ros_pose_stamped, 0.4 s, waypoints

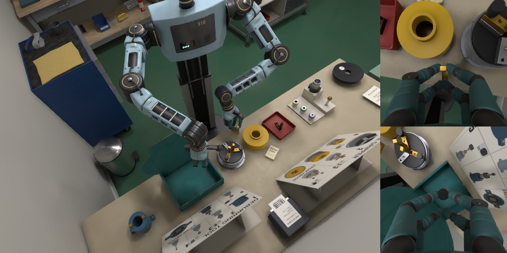R 591 -143 252, 0 0 -100, 93 -38 0, 14, tips 18 -15 130, 19 15 130, -19 6 127, -19 -5 127. L 387 92 80, 30 17 -94, 41 -91 -4, 4, tips 19 10 129, 19 -10 130, -19 -5 130, -19 3 130. Base. Camera 997 -176 1138, -55 3 -84, 27 95 -15
right_pose: {position: {x: 0.5914, y: -0.1429, z: 0.2521}, orientation: {x: -0.830, y: -0.558, z: -0.002, w: 0.000}}
right_gripper: {position: 0.0137}
right_thumb: {thumb_x: 0.0176, thumb_y: -0.0154, thumb_z: 0.1301}
right_index: {index_x: 0.0186, index_y: 0.0145, index_z: 0.1303}
right_middle: {middle_x: -0.0186, middle_y: 0.0059, middle_z: 0.1271}
right_ring: {ring_x: -0.0186, ring_y: -0.0051, ring_z: 0.1271}
left_pose: {position: {x: 0.3875, y: 0.0924, z: 0.0802}, orientation: {x: -0.963, y: -0.204, z: -0.166, w: 0.055}}
left_gripper: {position: 0.0044}
left_thumb: {thumb_x: 0.0195, thumb_y: 0.0101, thumb_z: 0.1288}
left_index: {index_x: 0.0186, index_y: -0.0105, index_z: 0.1303}
left_middle: {middle_x: -0.0186, middle_y: -0.0052, middle_z: 0.1297}
left_ring: {ring_x: -0.0186, ring_y: 0.0035, ring_z: 0.1301}
base: {forward: 0.0000, left: 0.0000, turn_left: 0.000}

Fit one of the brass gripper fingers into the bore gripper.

right_pose: {position: {x: 0.5911, y: -0.1428, z: 0.2524}, orientation: {x: -0.829, y: -0.559, z: -0.001, w: 0.002}}
right_gripper: {position: 0.0000}
right_thumb: {thumb_x: 0.0177, thumb_y: -0.0005, thumb_z: 0.1241}
right_index: {index_x: 0.0216, index_y: -0.0085, index_z: 0.1193}
right_middle: {middle_x: -0.0186, middle_y: -0.0071, middle_z: 0.1201}
right_ring: {ring_x: -0.0186, ring_y: 0.0077, ring_z: 0.1201}
left_pose: {position: {x: 0.4113, y: 0.0741, z: 0.1625}, orientation: {x: -0.962, y: -0.202, z: -0.177, w: 0.041}}
left_gripper: {position: 0.0000}
left_thumb: {thumb_x: 0.0188, thumb_y: -0.0230, thumb_z: 0.1054}
left_index: {index_x: 0.0186, index_y: 0.0361, index_z: 0.0845}
left_middle: {middle_x: -0.0186, middle_y: 0.0388, middle_z: 0.0832}
left_ring: {ring_x: -0.0186, ring_y: -0.0404, ring_z: 0.0807}
base: {forward: -0.0001, left: -0.0002, turn_left: -0.001}
